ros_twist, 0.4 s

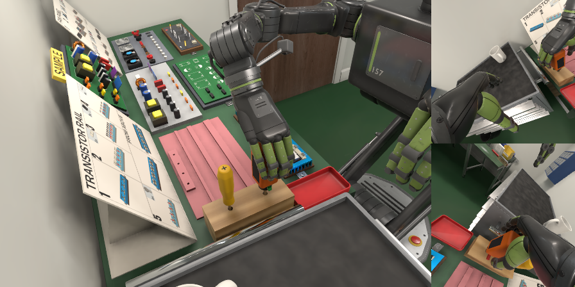R 545 74 984, 0 0 -100, 6 100 0, 70, tips 15 5 124, 21 90 125, 4 90 125, -13 90 122, -27 92 108. L 458 289 1124, 0 0 -100, -100 0 0, 96, tips 15 12 123, 21 -106 124, 4 -106 125, -13 -107 122, -28 -104 102. Base. Camera 814 425 1431, -30 -67 -68, -87 49 -10

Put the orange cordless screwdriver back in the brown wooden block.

right_twist: {linear: {x: 0.000, y: -0.002, z: -0.002}, angular: {x: 0.00, y: 0.00, z: 0.00}}
right_gripper: {position: 0.060}
right_thumb: {thumb_x: 0.000, thumb_y: 0.016, thumb_z: 0.000}
right_index: {index_x: 0.000, index_y: -0.012, index_z: 0.000}
right_middle: {middle_x: 0.001, middle_y: -0.012, middle_z: 0.000}
right_ring: {ring_x: 0.000, ring_y: -0.009, ring_z: 0.000}
right_little: {little_x: 0.000, little_y: -0.018, little_z: 0.001}
left_twist: {linear: {x: 0.000, y: 0.000, z: 0.000}, angular: {x: 0.00, y: 0.00, z: 0.00}}
left_gripper: {position: 0.096}
left_thumb: {thumb_x: 0.000, thumb_y: 0.000, thumb_z: 0.000}
left_index: {index_x: 0.000, index_y: 0.000, index_z: 0.000}
left_middle: {middle_x: 0.000, middle_y: 0.000, middle_z: 0.000}
left_ring: {ring_x: 0.000, ring_y: 0.000, ring_z: 0.000}
left_little: {little_x: 0.000, little_y: 0.000, little_z: 0.000}
cmd_vel: {linear: {x: 0.000, y: 0.000}, angular: {z: 0.000}}
